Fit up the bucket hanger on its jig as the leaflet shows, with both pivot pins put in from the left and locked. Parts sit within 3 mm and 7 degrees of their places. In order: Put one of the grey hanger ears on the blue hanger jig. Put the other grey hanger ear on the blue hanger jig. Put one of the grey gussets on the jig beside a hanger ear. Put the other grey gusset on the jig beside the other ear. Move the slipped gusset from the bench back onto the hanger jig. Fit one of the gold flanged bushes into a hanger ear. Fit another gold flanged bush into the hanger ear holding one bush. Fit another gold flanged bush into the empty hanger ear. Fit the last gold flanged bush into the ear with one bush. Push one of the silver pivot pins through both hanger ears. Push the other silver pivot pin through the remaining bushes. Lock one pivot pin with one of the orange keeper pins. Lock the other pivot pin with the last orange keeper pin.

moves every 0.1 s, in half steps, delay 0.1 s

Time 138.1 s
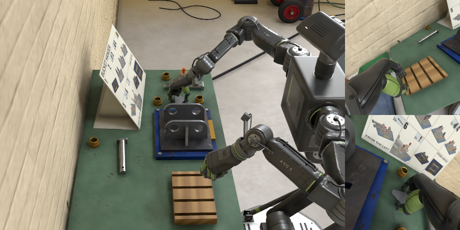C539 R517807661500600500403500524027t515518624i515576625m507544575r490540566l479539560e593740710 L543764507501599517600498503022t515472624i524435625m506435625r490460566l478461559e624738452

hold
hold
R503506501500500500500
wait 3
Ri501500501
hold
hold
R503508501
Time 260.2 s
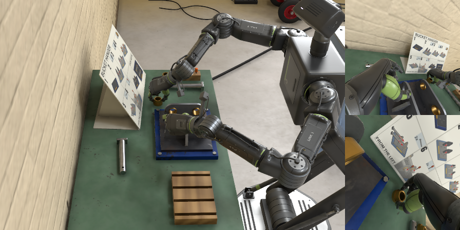C539 R494803659498594535400500495018t515523624i515570626m506543574r490541566l479540559e563735704 L512767582497554584600500503036t515489624i515418625m506457574r490460566l479461559e602754502

Ri500494499
Rt500510498i501486497m500500498r500500498l500500499
Rt501517495i502479494m500500497r500500497l500500497
Rt502520494i503479493m500500497
Rt502521494i503479494m500500497r500500497
Rm500500497r500500497l501501498
Rm500500497l501501498
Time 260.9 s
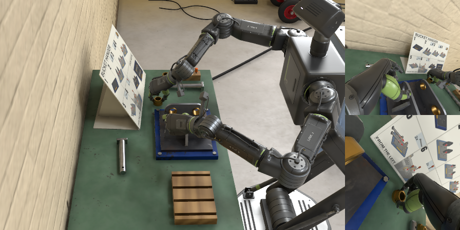C539 R494804659498594535400500495016t515525624i515567625m506544571r490540562l478540556e563735704 L512767582497554584600500503036t515489624i515418625m506457574r490460566l479461559e602754502

Rm500500497r500500497l501501498
Rm500500497l500500498
R501490502m500500497r500501497l500500498
R501474502
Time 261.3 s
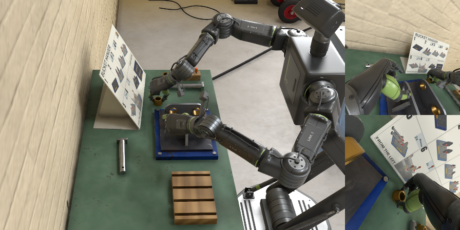C539 R494803659498594535400500495016t515525624i515567626m506544566r490540559l479541553e563735704 L512767582497554584600500503036t515489624i515418625m506457574r490460566l479461559e602754502

R502448496496500500500t501521494m500501498r500501498l500501498e504470502
R507426486488500500500
R510412475483500499500
R513406465477500498500m500501499r500501499
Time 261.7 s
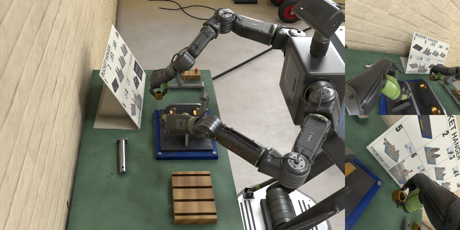C539 R495792657498596529400499495016t515525624i515567626m506545564r490541557l478541551e564730705 L512767582497554584600500503036t515489624i515418625m506457574r490460566l479461559e602755502

R515406460473500498500
R516410454468500499500e508470505
R516424451467500497500e507476503
R515440450466500498500e504488502
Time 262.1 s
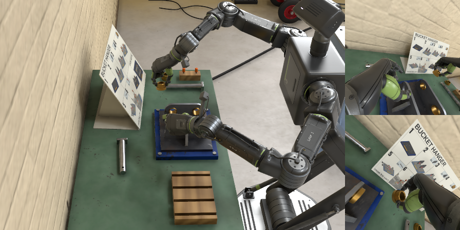C539 R498772646499600508400499495016t515525624i515567626m506545563r490542556l478542551e566723707 L512767582497554584600500503036t515489624i515418625m506457574r490460566l479461559e602754502

R517460449466500498500
R519474448464500499500
R517486449464500499500
R517492449466500498500
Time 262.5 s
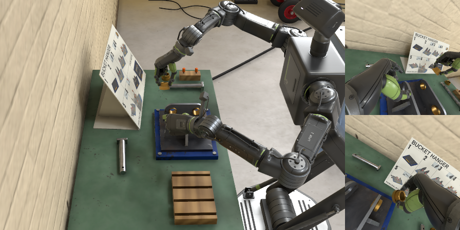C539 R501765633500598482400499495016t514525624i515567626m506545563r490542556l478542551e567722708 L512767582497554584600500503036t515489624i515418625m506457574r490460566l479461559e602755502

R519496448465500497500
R519500448463500498500
R519500448464500499500
R517500449464500499500e497528502
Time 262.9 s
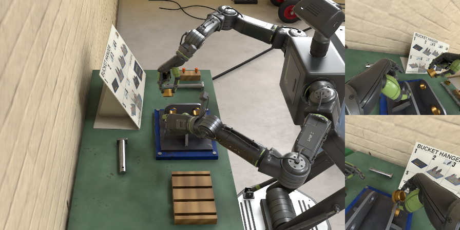C539 R505765620502590457400500495016t514525624i515567626m506545563r490542556l478542551e566728709 L512767582497554584600500503036t515489624i515418625m506457574r490460566l479461559e602755502

R519500448466500498500
R519500448466500498500
R519500448464500499500
R519500448464500499500
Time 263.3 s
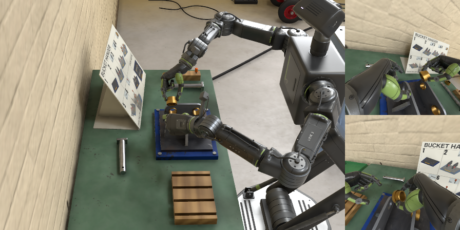C539 R508765607503576435400500495016t514525624i515567626m506545563r490542556l478542551e565735709 L512767582497554584600500503036t515489624i515418625m506457574r490460566l479461559e602754502

R518502450467500497500
R515502460473500498500
R510498475481500500500e498522494
hold
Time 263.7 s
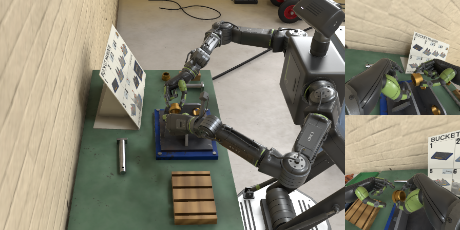C539 R511765596504559420400500495016t514525624i515567626m506545563r490542556l478542551e564745706 L512767582497554584600500503036t515489624i515418625m506457574r490460566l479461559e602754502

hold
hold
hold
hold
L505498511507500500500
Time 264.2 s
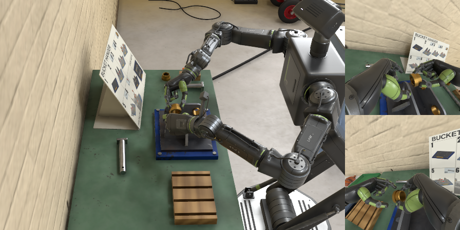C539 R511765596503558419400499495016t514525624i515567626m506545563r490542556l478542551e564745706 L512767582497554584600500503036t515489624i515418625m506457574r490460566l479461559e602755502

L507498519514498500500
L509498525514498500500
L507494526510498501500
L505492526e492496505
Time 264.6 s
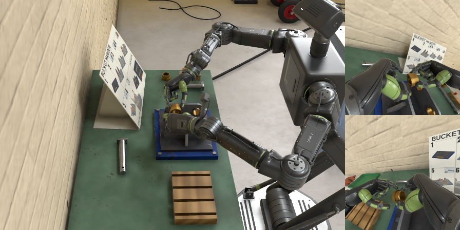C539 R511765596504558419400500495016t514525624i515567626m506545563r490542556l478542551e564745706 L512767585496548588600500504036t515489624i515418625m506457574r490460566l479461559e602757502

L501492521e488494508
Rt504521494i504479493r499501500 L500492512500500500500e493496504
L502498503
hold
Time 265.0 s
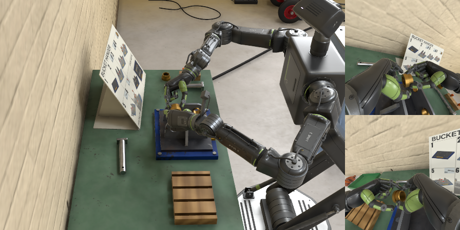C539 R511765596504558419400500495016t514525624i515567626m506545563r490542556l478542551e564745706 L512766589496546589600500505036t515489624i515418625m506457574r490460566l479461559e601756503

hold
Lt500494500i500505500
hold
Lt500494500i500505500
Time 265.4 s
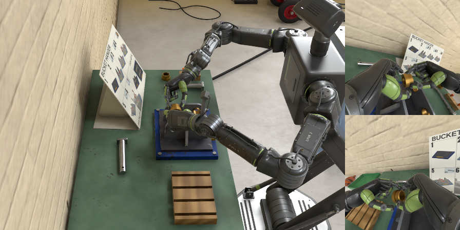C539 R511765596504558419400500495016t515525624i516567626m506545563r490543556l478542551e564745706 L512766589496546589600500505035t515488624i515419625m506457574r490460566l479461559e601756503

Lt500496500i500505500
Lt500497500i500505500
Lt500497500i500505500
Lt500496500i499500500
